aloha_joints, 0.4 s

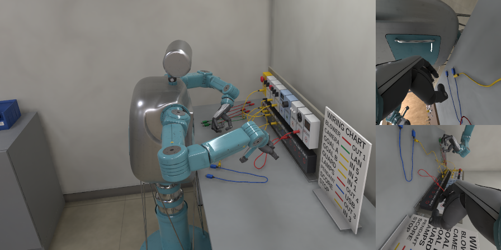R joints 83 99 -70 125 121 -44 -90, 438 -340 227, 67 1 -74, -1 100 0, 12, tips 18 28 107, 18 66 108, 6 44 74. L joints 78 54 -80 128 121 -59 -118, 310 64 133, 20 -64 -74, 96 29 0, 11, tips 18 -28 106, 17 -66 108, 7 -43 74. Torso joints 274. Base. Camera 76 -1429 921, 3 90 -44, 99 -8 -9
[1.364, 0.934, -1.401, 2.228, 2.109, -1.030, -2.053, 0.12, 0.018, -0.028, 0.106, 0.017, -0.066, 0.108, 0.007, -0.043, 0.074, 1.445, 1.731, -1.213, 2.178, 2.118, -0.768, -1.570, 0.13, 0.018, 0.028, 0.107, 0.018, 0.066, 0.108, 0.006, 0.044, 0.074, 0.274, 0.000, 0.000, 0.000]

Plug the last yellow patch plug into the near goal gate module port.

[1.371, 0.621, -1.491, 2.089, 2.088, -1.112, -2.145, 0.12, 0.018, -0.028, 0.106, 0.017, -0.065, 0.108, 0.007, -0.043, 0.074, 1.446, 1.731, -1.214, 2.178, 2.121, -0.768, -1.572, 0.13, 0.017, 0.027, 0.108, 0.018, 0.066, 0.108, 0.006, 0.044, 0.074, 0.274, 0.000, 0.000, 0.000]
